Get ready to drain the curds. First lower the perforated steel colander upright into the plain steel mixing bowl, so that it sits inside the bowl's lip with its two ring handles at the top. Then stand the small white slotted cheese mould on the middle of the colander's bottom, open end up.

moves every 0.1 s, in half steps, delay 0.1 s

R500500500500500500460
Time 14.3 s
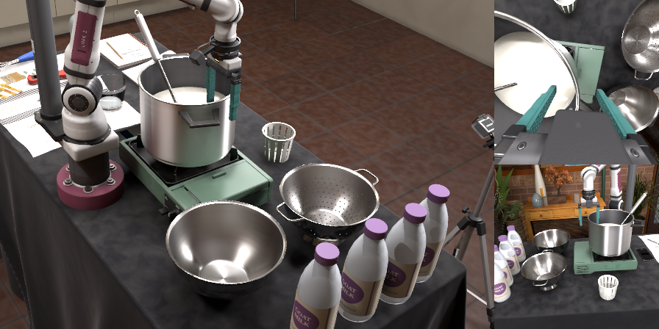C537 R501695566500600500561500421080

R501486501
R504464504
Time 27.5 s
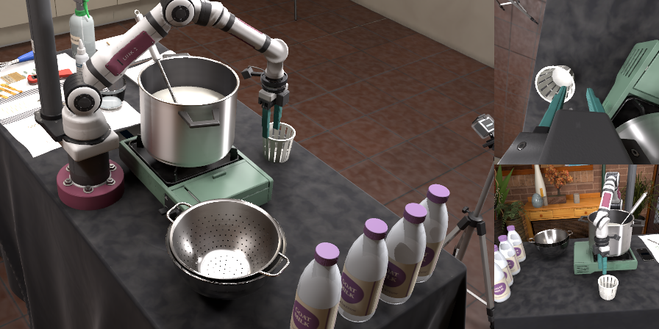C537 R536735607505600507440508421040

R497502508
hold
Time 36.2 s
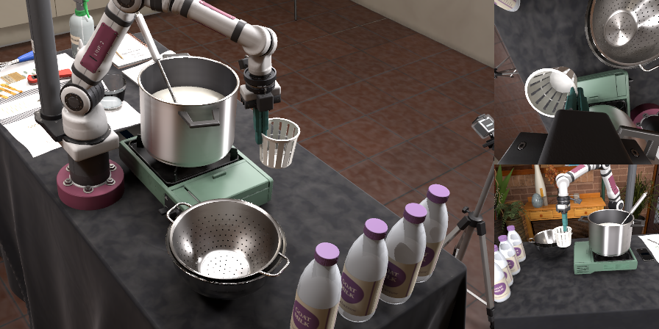C537 R523699541510599504404511472001

R447488402499524501500
R445494403499524501500
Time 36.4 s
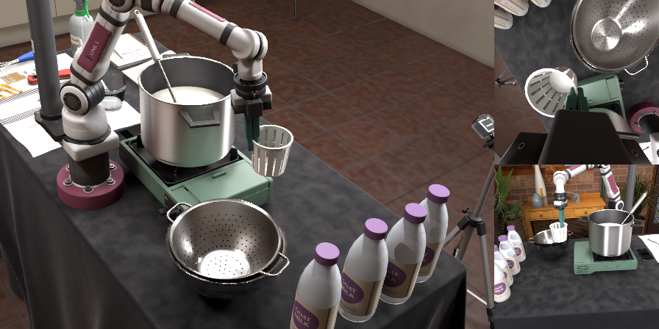C537 R518697530511599503402511481001

R445504406497524503500
R445512406497524503500
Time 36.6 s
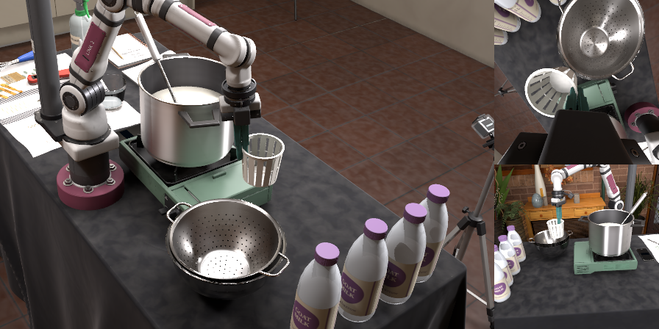C537 R512697521511599502401511490001

R445524409499524501500
R448534412499522501500
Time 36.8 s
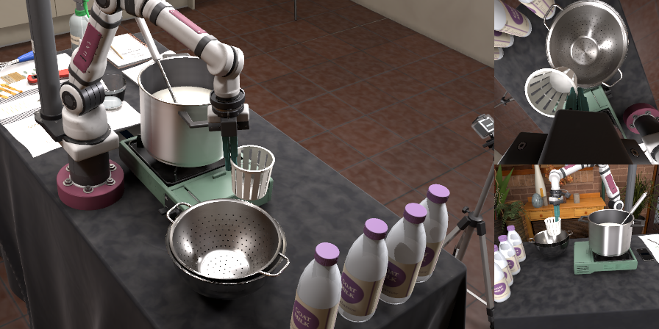C537 R506698511510599501401510498001

R456536426499518501500
R467532441497514503500
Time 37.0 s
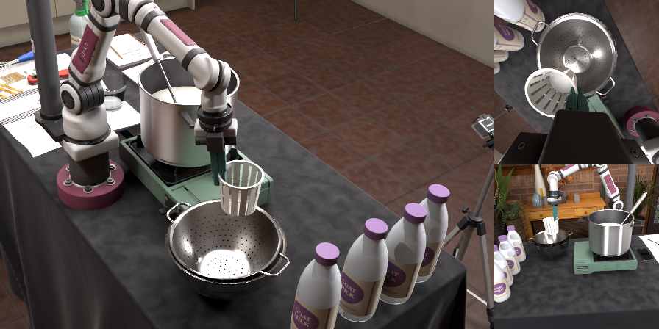C537 R501702502510599501401510506001

R477524461496510501500
R487516477497506500500
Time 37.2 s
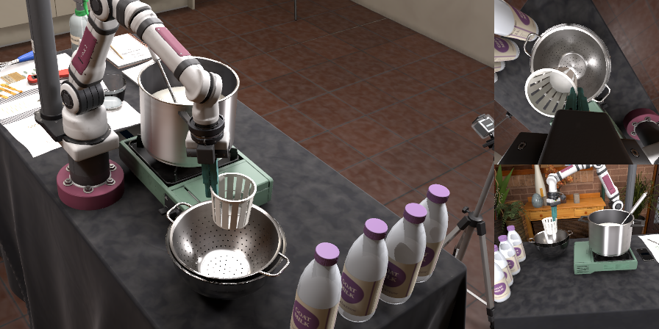C537 R498705497510600500401510511001

R493508487
R496504493
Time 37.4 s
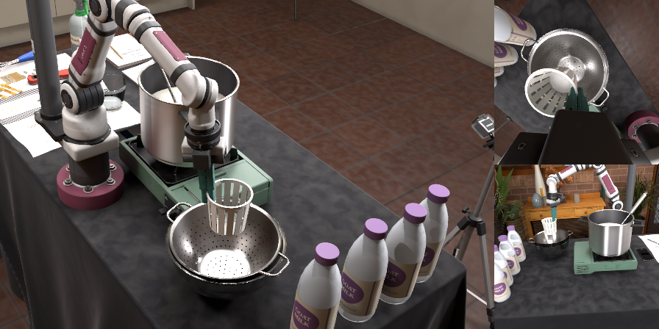C537 R497706495510599499401510512001

hold
hold
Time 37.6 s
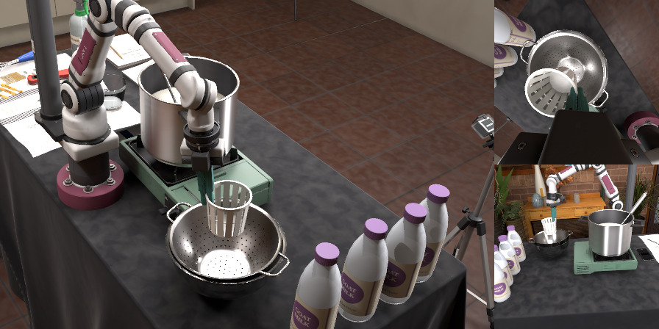C537 R496707494510599499401510512001

hold
R501522501
R501546501
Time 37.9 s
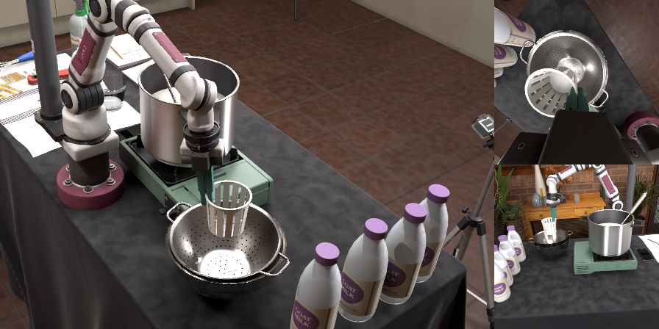C537 R496707494510599499401510512001

R503572503
R501588504
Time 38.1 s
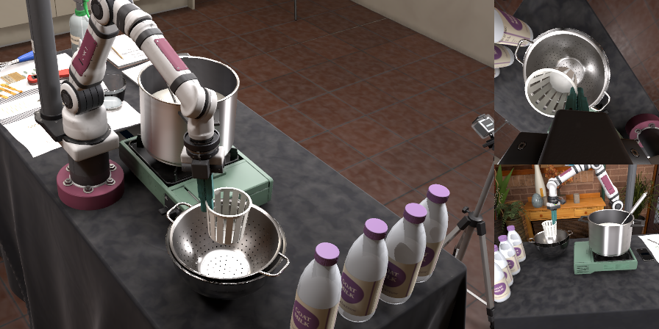C537 R497713494510600499401510512001

R501592504
R500586503
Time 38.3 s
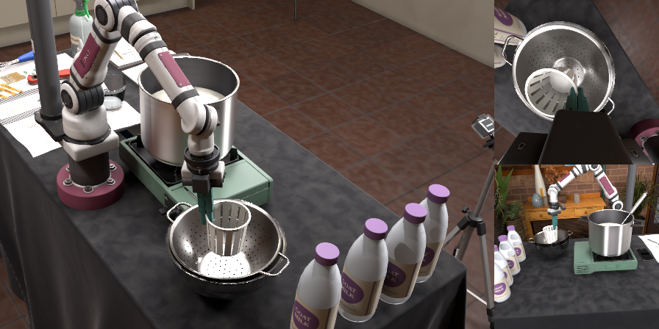C537 R497723495510600499401510512001

R501566501
R500546500
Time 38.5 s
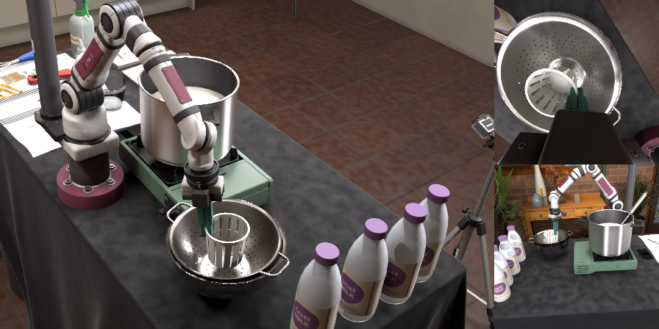C537 R497732495510600499401510512001

R500534500
R500528500
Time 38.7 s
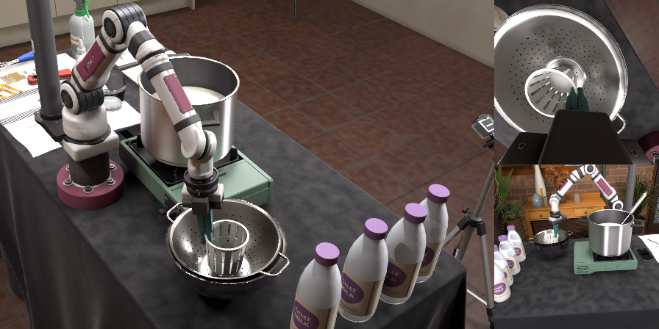C537 R497736495510600499401510512001

R500516500
hold
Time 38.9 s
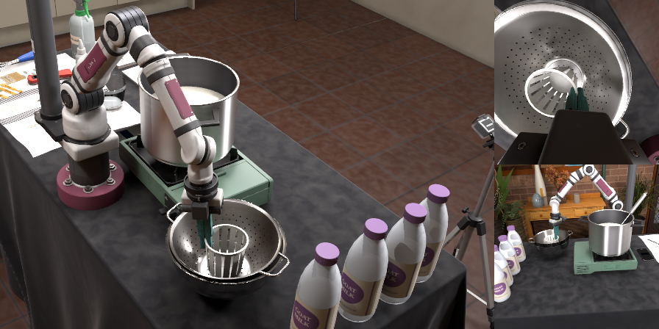C537 R497739495510599499401510512001

hold
R500502500500500500535
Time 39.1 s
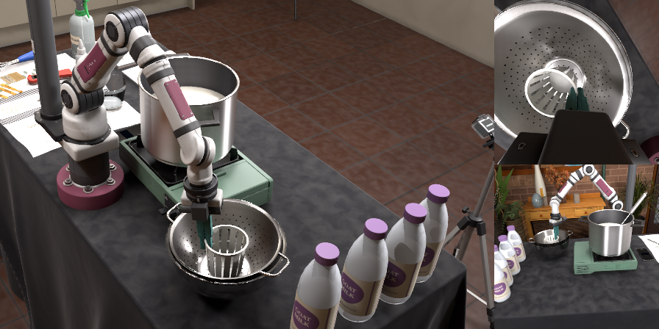C537 R497739495510599499401510512001

hold
hold
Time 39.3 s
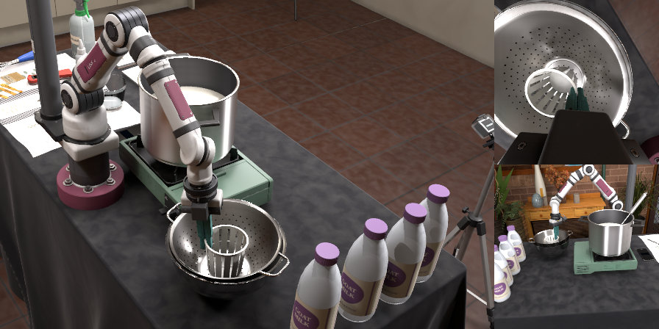C537 R497739495511599499401511512005

hold
hold
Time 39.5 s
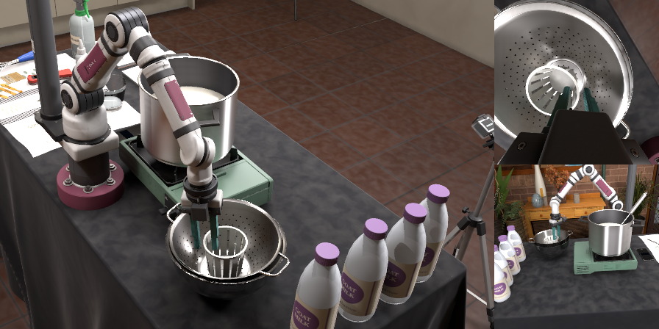C537 R497739495510599499401510512034

hold
R497488500
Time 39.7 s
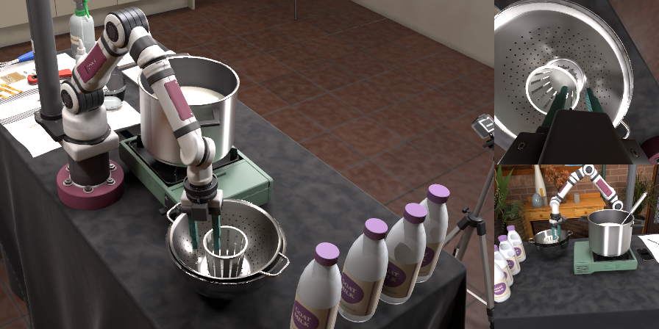C537 R497739495510599499401510512036

R496468501
R496442501
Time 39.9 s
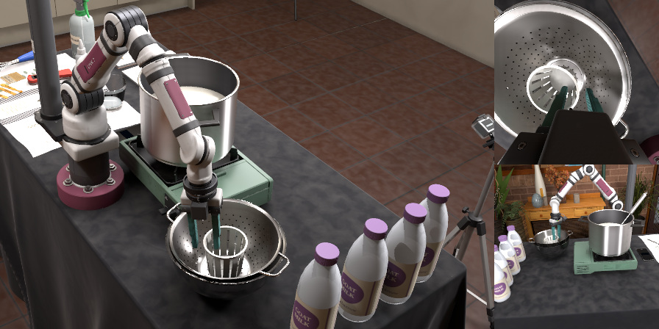C537 R497737495510599499401510512036

R494418500
R494400500
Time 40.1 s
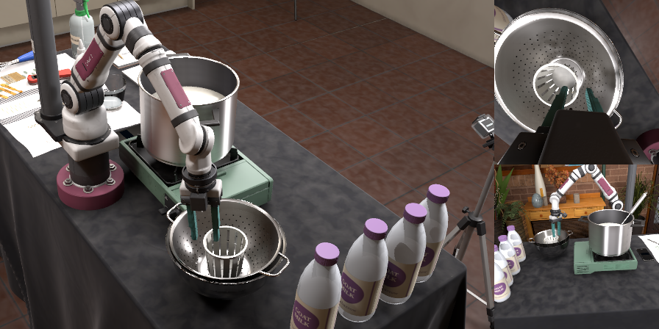C537 R496730495510599499401511512036

R497390500
R499394501
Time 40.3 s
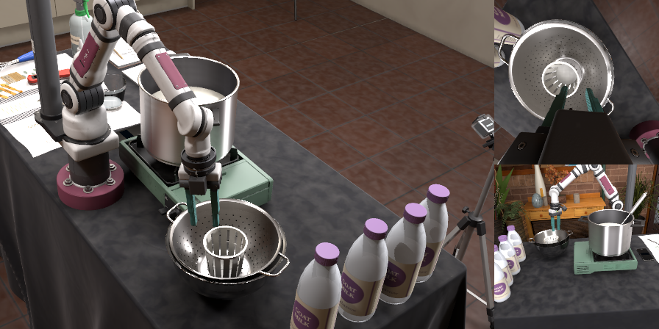C537 R496719495511599498401511512036

R500406500
R500428500501500501500
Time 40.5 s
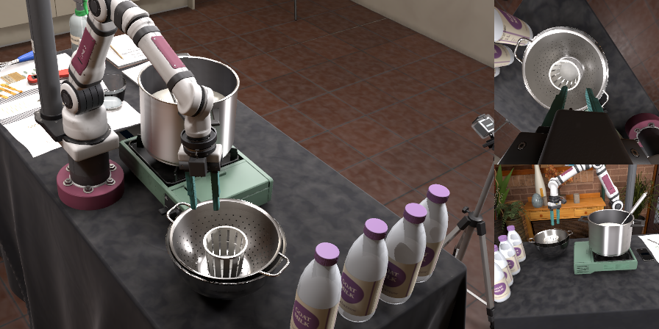C537 R495708495511599498401511512036

R500454500
R500474500
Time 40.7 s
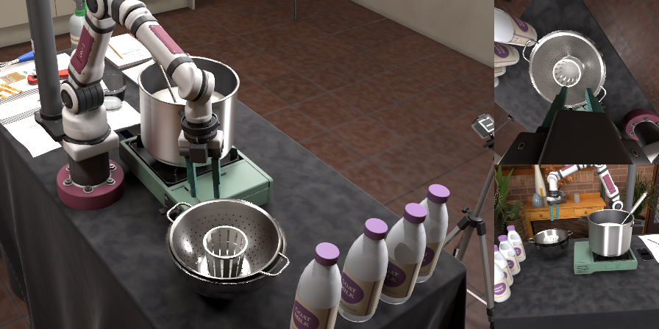C537 R495702495510599499401510512036

R500486500
R500494500
